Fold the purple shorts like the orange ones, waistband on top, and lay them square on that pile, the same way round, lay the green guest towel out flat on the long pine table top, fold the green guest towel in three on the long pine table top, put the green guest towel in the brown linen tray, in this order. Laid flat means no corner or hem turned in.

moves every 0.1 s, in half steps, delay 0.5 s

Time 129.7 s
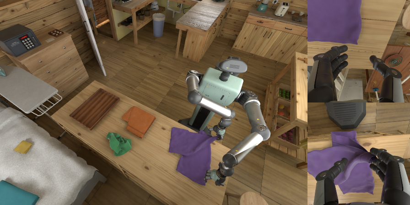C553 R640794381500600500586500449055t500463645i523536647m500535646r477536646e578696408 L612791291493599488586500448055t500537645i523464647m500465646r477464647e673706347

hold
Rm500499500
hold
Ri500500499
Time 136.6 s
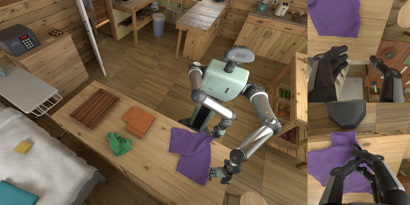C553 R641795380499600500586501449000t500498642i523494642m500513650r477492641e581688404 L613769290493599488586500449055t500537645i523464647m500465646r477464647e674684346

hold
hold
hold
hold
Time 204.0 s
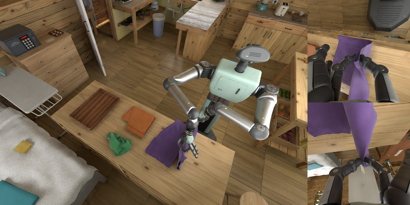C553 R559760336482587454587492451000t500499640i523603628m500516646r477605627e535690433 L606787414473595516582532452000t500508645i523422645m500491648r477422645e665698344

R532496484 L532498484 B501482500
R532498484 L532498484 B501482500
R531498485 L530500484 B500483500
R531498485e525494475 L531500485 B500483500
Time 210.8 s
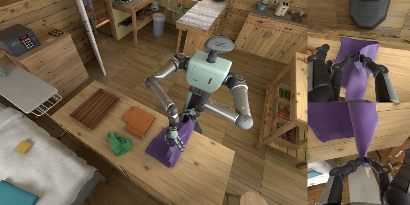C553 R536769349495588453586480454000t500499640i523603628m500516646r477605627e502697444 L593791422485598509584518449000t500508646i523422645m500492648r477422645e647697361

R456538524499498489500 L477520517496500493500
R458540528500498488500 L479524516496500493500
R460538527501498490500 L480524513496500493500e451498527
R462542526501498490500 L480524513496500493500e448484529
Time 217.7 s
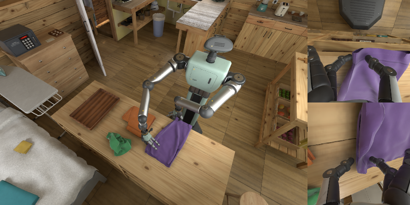C553 R495822369518594470583470453037t500479645i523603628m500534646r477605627e495719457 L567821437506600496585492448030t500525645i523399630m500477646r477398629e600713390

R496498505501502502500
R501496502
L503498501
hold
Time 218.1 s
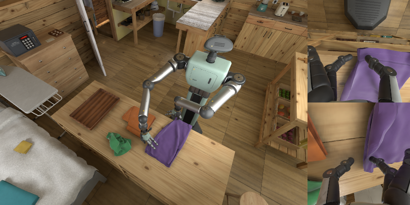C553 R490822372510596475585478452037t500479645i523603628m500534646r477605627e495717456 L563821440501600499586499448030t500525645i523399630m500477646r477398629e601714389

hold
R504472507497500499500 L504474503502500503500
R502446512495500498500 L505452504505500509500
R499434514492500498500 L504444503506500510500e520464470
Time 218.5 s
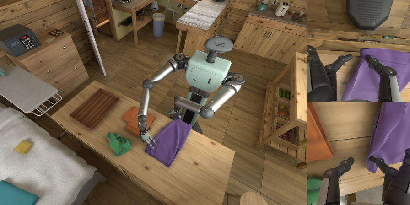C553 R488822373509597475585480451037t500479645i523603628m500534646r477605627e495717457 L562821440500600500586500448030t500525645i523399630m500477646r477398629e601714389

R502442515 L504448503505500509500
R502462508497500499500 L503466501503500505500
R504488503
hold
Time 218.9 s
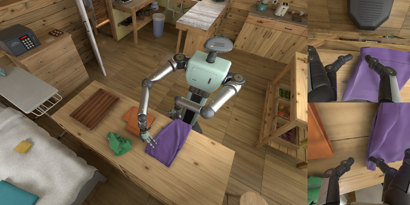C553 R488818374509596474585479451037t500479645i523603628m500534646r477605627e493716458 L562817440498600501586502448030t500525645i523399630m500477646r477398629e601713388

hold
hold
hold
Rt500497501m500502501
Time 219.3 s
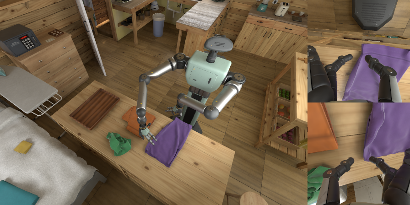C553 R488809376510595471584477452037t500479645i523603628m500534646r477605627e487711466 L563809441493600504585509448030t500525645i523399630m500477646r477398629e605707383

Rt500487503m500512503r500499500
Rt500467505i500499501m500526503r500499501
Rt500455501m500530500r500499501
Rt500456497m500528497
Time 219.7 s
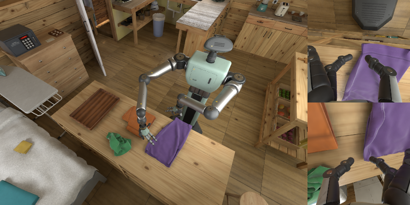C553 R488809376510595471584477452037t500479645i523603628m500534646r477605627e487711466 L562809441493600504585508448030t500525645i523399630m500477646r477398629e605707383

Rt500469495m500518497r500500499
Rt500485496
Rt500492497
Rt500495498r500503497
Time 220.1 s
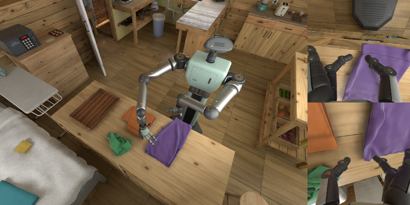C553 R488809376510595471584477452070t500463650i523603628m500551650r477602629e487711466 L562809441493600504585508448030t500525645i523399630m500477646r477398629e605707383

R506492510499500498500t500500499m500496500r500503497 L508494498501498502500t500504500m500497500
R513482523498500497500t500505500m500493500 L521488493503498505500t500507500m500493500
R519470538497502495500t500510500m500490500 L535480485503496510500t500510500m500490500
R528462555495502491500t500511499m500490499 L547474478505496513500t500510500m500490500
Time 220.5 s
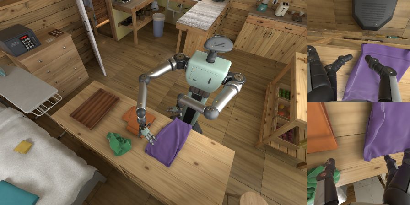C553 R488809376510595471584476452126t500428646i523603629m500574647r477600631e487711466 L562809441493600504585508448030t500525645i523399630m500477646r477398629e605707383

R534460566496502489500t500510499m500489499 L554472474506496515500
R535460572495502487500t500508499m500489499e473484575 L554474474506494515500
R535462572495502487500t500506500m500489500 L555478472509494516500
R536468574495502487500t500506500m500489500 L555482472509494516500
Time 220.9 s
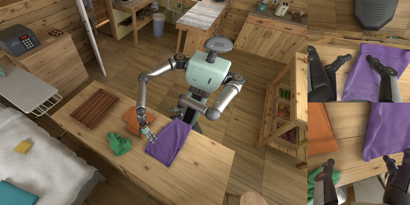C553 R489807379512595470584474452122t500429646i523603629m500568647r477599632e486710469 L565808440490599505586511449038t500528645i523399630m500473646r477398629e607707381

R541476573497502486500t500506500m500489500 L558484472507492517500
R544478572496502484500t500508500m500488500 L560486471508492518500e635504471
R548482570494504485500t500509500m500488501 L561488473508494518500
R551486568494504485500t500509500m500495501 L559490474508494518500
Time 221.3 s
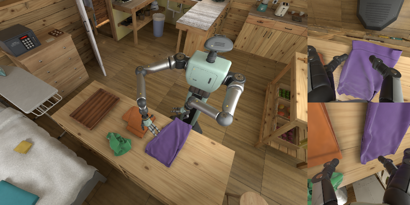C553 R496798393518592466581466451098t500440645i523603629m500555646r477599633e479707486 L575802434479597509586523454053t500536645i523399630m500465646r477398629e623705370

R556492567494502485500t500509500m500495500 L557496475508494518500
R558498564493502483500t500509500 L555502476509494520500
R560506563492504482500t500509500 L554506477510494522500
R560514563491504480500t500499500 L550510479507494521500
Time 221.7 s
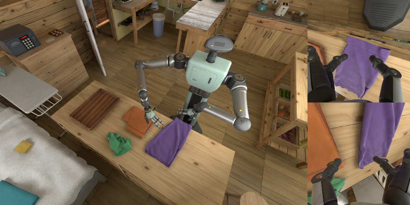C553 R505793408527588462575456451078t500446645i523603629m500542646r477599633e476706504 L587799427466593514584537460054t500537645i523399630m500465646r477398629e649705361

R559520561491504480500t500503500i500498502m500490499r500503497 L548514480507496521500
R557524558492504482500t500501500i500500501m500499500r500504496 L547520478507496521500
R558530555492504482500t500505499m500501500 L546526479507494521500
R559536552492504482500t500505500 L542532481507494521500
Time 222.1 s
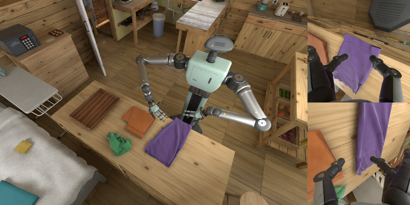C553 R517792422536583457568445452063t500456645i523603629m500536647r477599633e477705521 L599798422453586518580551467054t500537645i523399630m500465646r477398629e685709363

R559542549490504483500r500504496 L540534482506496519500
R558548548491504484500i500502498 L539536483508496518500
R557550544491504484500t500501500i500502498e502524495 L534534483508496518500
R556552540493504483500r500506494 L533536486505496518500
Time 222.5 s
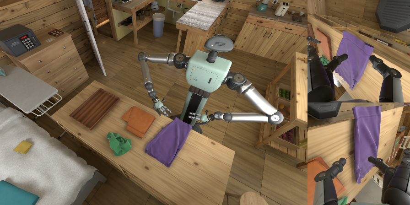C553 R530796435545574451559434453056t500458645i523603629m500532646r477598633e480706533 L609802417439577520572564473054t500537645i523399630m500465646r477398629e713710377

R548546533493502488500 L528532489503496514500
R538538527495502491500 L520526491504496511500
R523524517497502495500i500503497r500504496 L513518495
R511508508
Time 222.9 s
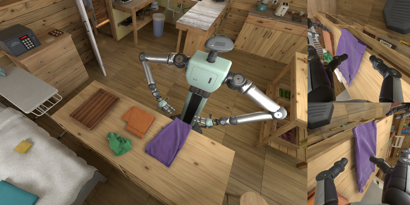C553 R543806445552565445548424456055t500463645i523601631m500535646r477598633e482708538 L617809413428566522563575480054t500537645i523399630m500465646r477398629e724710385

hold
hold
hold
Rr500504496 L501498502501500502500
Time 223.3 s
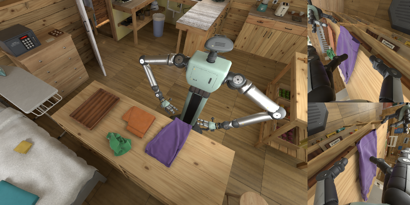C553 R553815451557558441540418459055t500463645i523601631m500535646r477599632e483715535 L622815410422558522556582484054t500537645i523399630m500465646r477398629e725712387

R498500501 L499498503
hold
hold
Rr500504496
hold
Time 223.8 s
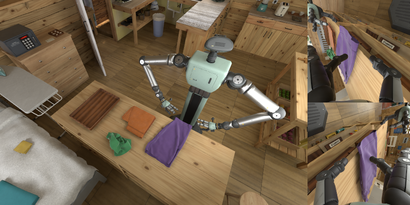C553 R554816451557558441540418459055t500463645i523601631m500535646r477598633e483717535 L622816410421558522555582484054t500537645i523399630m500465646r477398629e725713387

R502500499 L501500502
R504508495 L495508503
R508516493r500504496 L489518504
R514526488 L480526504
R520532482 L472532507
R527534478 L466532512
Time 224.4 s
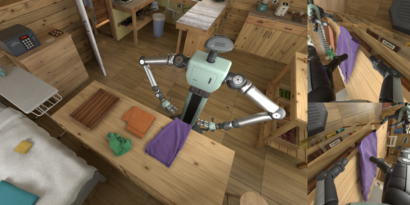C553 R553816451557558441540418459055t500463645i523601631m500535646r477598633e483717535 L622815410421557523555582484054t500537645i523399630m500465646r477398629e725713387

R530530476r500504496 L463528511
R533522473 L459520513
R536514471500500500500 L457512517
R538506470 L458508519
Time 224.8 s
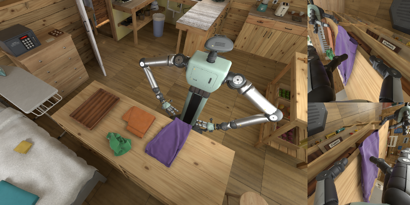C553 R555820449557557441540418459055t500463645i523601631m500535646r477598633e483720531 L618820411421557523555582484054t500537645i523399630m500465646r477398629e721717385

R536504471r500504496 L458506519
R530502476 L466504517
R522502486 L477502513
R512500493 L488498507
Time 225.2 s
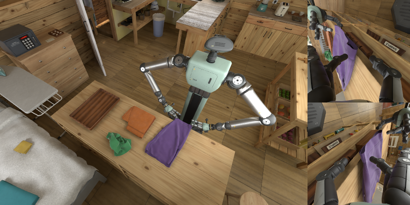C553 R562826442557557441540418459055t500463645i523601631m500535646r477597634e484729524 L610826414421557523555582484054t500537645i523399630m500465646r477398629e713725382

Rr500504497
L501498502
hold
Rr500504496
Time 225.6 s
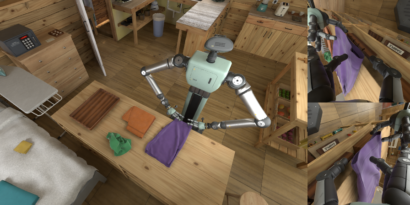C553 R569827436557557441540418459055t500463645i523601631m500535646r477597634e486735518 L602827417421557523555582484054t500537645i523399630m500465646r477398629e707730380

hold
Rt500504500i500502498m500497500r500503497 Lt500496500m500503500
Rt500505500m500495500 Lt500495500m500505500
Rt500505500 Lt500495500
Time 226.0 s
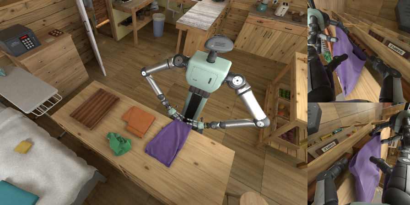C553 R570828436557557441540418459055t500463645i523601631m500535646r477599633e486736517 L601827418421557523555582484054t500537645i523399630m500465646r477398629e706731380

Rt500505500m500495500 Lt500495500m500505500
Rt500505500m500495500 Lt500495500m500505500
Rt500505500m500495500 Lt500495500m500505500
Rt500506500m500495500 Lt500494500m500505500
Rt500506500m500495500 Lt500494500m500505500
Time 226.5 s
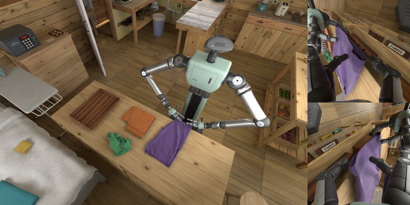C553 R570827436557557441540418459051t500465645i523600631m500533646r477599632e486736517 L601827418421557523555582484051t500535645i523399630m500467646r477398629e706731380

Rt500506500m500495500 Lt500494500m500505500
Rt500506500m500495500 Lt500494500m500505500
Rt500506500m500495500 Lt500494500m500505500
Rt500506500m500495500 Lt500494500m500505500
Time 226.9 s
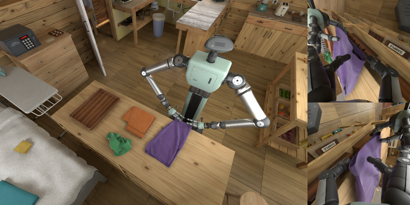C553 R570827436557557441540418459040t500470645i523600632m500528646r477599632e486736517 L601827418421557523555582484040t500530645i523399630m500472646r477398629e706731380

Rt500506500m500495500 Lt500494500m500505500
Rt500506500m500495500 Lt500494500m500505500
Rt500506500m500495500 Lt500494500m500505500
Rt500506500m500495500 Lt500494500m500505500
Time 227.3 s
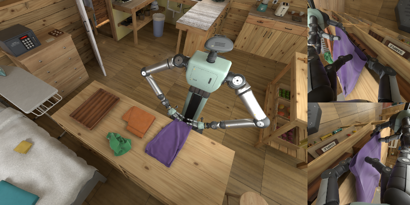C553 R570827436557557441540418459028t500476645i523600632m500522646r477599632e486736517 L601827418421557523555582484028t500523645i523399630m500478646r477398629e706731380

Rt500506500m500495500 Lt500494500m500505500
Rt500506500m500495500 Lt500494500m500505500
Rt500506500m500495500 Lt500494500m500506500
Rt500506499m500494499 Lt500494500m500506500
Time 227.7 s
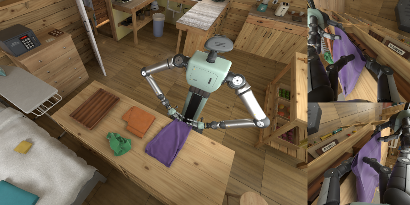C553 R570827436557557441540418459017t500482645i523600632m500517646r477599632e486736517 L601827418421557523555582484017t500517645i523399630m500483647r477398629e706731380

Rt500507499m500493499 Lt500494499m500507499
Rt500507499m500497499 Lt500493499m500509499
Rt500506497i500502498m500490496r500503497 Lt500493497i500499499m500512495r500500501
Rt500514493i500499500m500476489r500500499 Lt500484492i500502501m500525488r500503503
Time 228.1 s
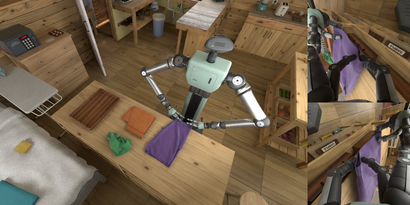C553 R570827436557557441540418459007t500488645i523600632m500513647r477599632e486736517 L601827418421557523555582484006t500511645i523399630m500487647r477398629e706731380

Rt500521488i500497503m500465480r500497502 Lt500476486i500505504m500536478r500506505
Rt500523487i500494504m500463478r500495504 Lt500474485i500507506m500538476r500506505
Ri500495504r500495503 Li500506504r500506505
Ri500494504r500497502 Lt500475486i500504503m500537477r500506505
Ri500493504r500498501 Li500503502r500507505
Ri500495503 Li500505503r500507505
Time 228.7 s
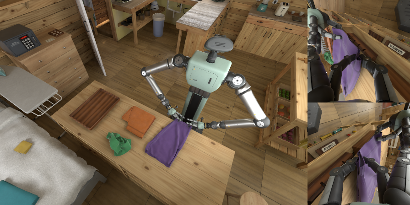C553 R570827436557557441540418459003t500492646i523599632m500513648r477598633e486736517 L601827418421557523555582484002t500508646i523400631m500489649r477398629e706731380

Ri500494503r500502499 Li500503502r500507504
Ri500493504 Li500503502r500507504
Li500504502r500506504
Ri500494503 Li500502501r500506503
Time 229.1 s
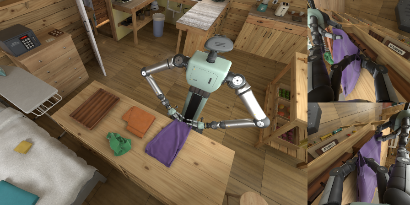C553 R570827436557557441540418459002t500493645i523593637m500512647r477589640e486736517 L601827418421557523555582484001t500508646i523409638m500489648r477405635e706731380

Rr500501499 Li500502501
Li500503501r500502501
Ri500498501 Lr500503501
Lr500503501
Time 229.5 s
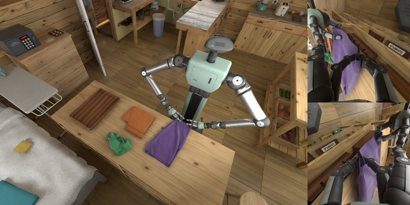C553 R570827436557557441540418459002t500493645i523585642m500512647r477587642e486736517 L601827418421557523555582484001t500508646i523412640m500489648r477413641e706731380

Li500504502r500503501
Li500504502r500502501
hold
hold
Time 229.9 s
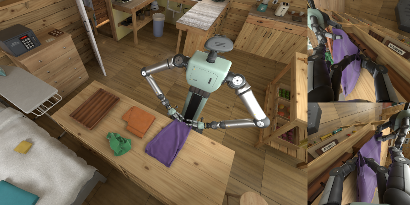C553 R570827436557557441540418459002t500493645i523579644m500512647r477587642e486736517 L601827418421557523555582484001t500508646i523415642m500489648r477419644e706731380

hold
Li500501500
hold
hold
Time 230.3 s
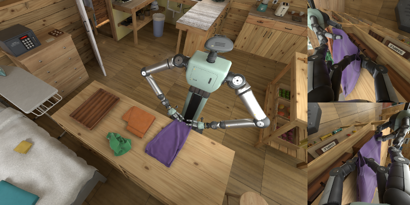C553 R570827436557557441540418459002t500493645i523578645m500512647r477585643e486736517 L601827418421557523555582484001t500508646i523420644m500489648r477422645e706731380

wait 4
R500486500503504498500 L498488501503496496500
R499472498507508496500 L496474500506490494500
R497456495510514494500 L495458498510486494500
R496446493513518490500e490470510 L496448497515482494500
R494446494515520490500 L496446493517480493500
R493450492515520490500 L493448492517480493500
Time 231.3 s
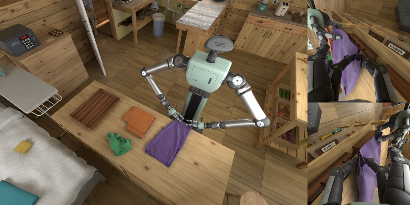C553 R570827436557557441540418458002t500493645i523578645m500512647r477585643e486736517 L601827418421557523555582485001t500508646i523423645m500489648r477423645e706731380

R493450488514518488500 L492454490517482493500
R492452486513518486500 L490456487518482495500
R491452484515518485500 L490456485519482494500
R491456484515518485500 L490456483519482494500
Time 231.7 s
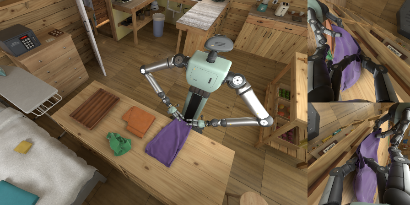C553 R569818434553559440530420448002t500492645i523578645m500512647r477585643e485731519 L600818417422559519560580499001t500507646i523423645m500489648r477423645e710727380

R490460483514518488500 L489458481518482495500
R490462483514518488500 L489458483519482497500
R489460481513518486500 L487458480518482495500
R488460479513518486500 L486458478519482494500
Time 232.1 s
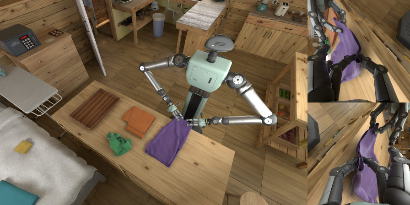C553 R567807431551561439514424436002t500492645i523578645m500512647r477585643e483726522 L597808414422561516563576518000t500507646i523423645m500489648r477423645e713722380

R487460477514518488500 L487458477519482494500
R488458479516518487500e491478484 L487456477518482495500
R487452477514518488500 L486454476518482495500
R488448475512516489500 L485450474518484495500
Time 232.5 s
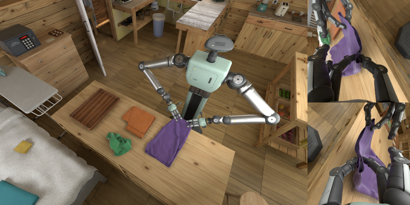C553 R564799427549562439497431428002t500492645i523578645m500512647r477585643e481722522 L595799410423562514562569537000t500507646i523423645m500489648r477423645e714718380

R485444474510512490500 L484446475513488495500
R482442471511508491500 L483442473511492496500
R482440471510508492500 L482440471511494496500e486466483
R484442472508506493500 L484442472510494494500
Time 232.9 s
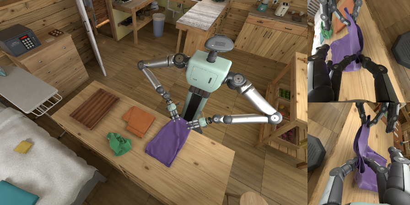C553 R561790422547564439480441422002t500492645i523578645m500512647r477585643e480718520 L592790404424564512559560554000t500507646i523423645m500489648r477423645e714713378

R484440472508506493500 L484442472509494495500
R484440472508506493500 L484444472510494497500
R484440472508506493500e494468473 L484442472510494497500
R484442472508506493500 L483440473509492495500
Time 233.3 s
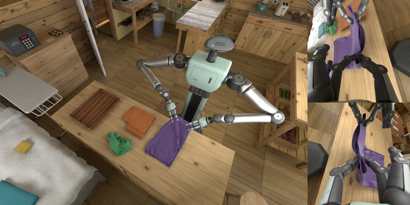C553 R558778416546566440469449420002t500492645i523578645m500512647r477585643e478713517 L588778398425565513556551565000t500507646i523423645m500489648r477423645e713708376

R483444473509506495500 L482440471509492495500
R482442471508506493500 L482440471510494497500
R484442472508506493500 L483442473510494497500
R484440472508508493500 L483440473510494497500
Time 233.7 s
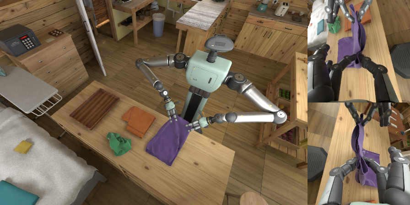C553 R554766409547566442463455419002t500492645i523578645m500512647r477585643e477708513 L584766391427566514554544571000t500507646i523423645m500489648r477423645e711702374

R484440472509508495500 L483440473507494496500e477470488
R483438473507506496500 L481440474507494496500
R484440475502504499500 L483442473502496499500
R484440475497502502500e502468483 L485442474497498502500
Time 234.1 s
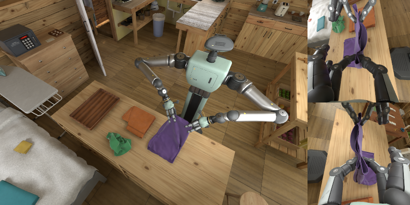C553 R550754403548568444457463418002t500492645i523578645m500512647r477585643e476702507 L580753385428568515552537577000t500507646i523423645m500489648r477423645e707696371

R485440474493500504500 L488442475493500504500
R486440476494500506500 L488442475492500502500
R486440476494500506500 L486444476492500502500e481470495
R483442473494500506500 L485444476493498504500
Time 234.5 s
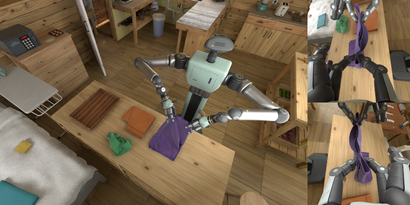C553 R546741396547569445451468419002t500492645i523578645m500512647r477585643e475697502 L576741379429569516549531581000t500507646i523423645m500489648r477423645e703690369

R482440471494500506500 L484440475493498504500
R483442473493502504500 L485440474492500502500
R484440475493502504500 L486438471492500502500
R485440476494500506500 L487438473492498502500
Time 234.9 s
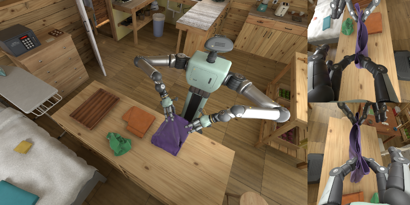C553 R543728390545568442452464420002t500492645i523578645m500512647r477585643e476691498 L572728373428568513548536580000t500507646i523423645m500489648r477423645e700686368

R485440476494500506500 L487440473493498504500
R486438476494502506500 L487440473493500504500e479470500
R485438474494502506500 L487440473492500502500
R486442476494500506500e512468480 L488442475492498502500
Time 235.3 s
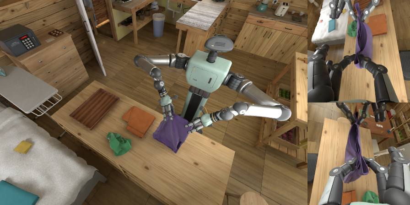C553 R538716383543567439453459422002t500492645i523578645m500512647r477585643e477685494 L569716366426567509547542578000t500507646i523423645m500489648r477423645e697680367

R488454482495500503500 L489454481495498503500
R489464488497502502500 L492464486497500502500
R494480497 L497480495
R498492501 L500492500
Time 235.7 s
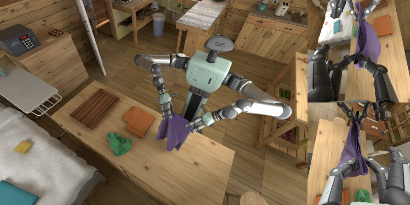C553 R535703377540566436454454424002t500492645i523578645m500512648r477585643e478680490 L565703360425565505546547576000t500507646i523423645m500489648r477423645e693675367

hold
hold
hold
hold
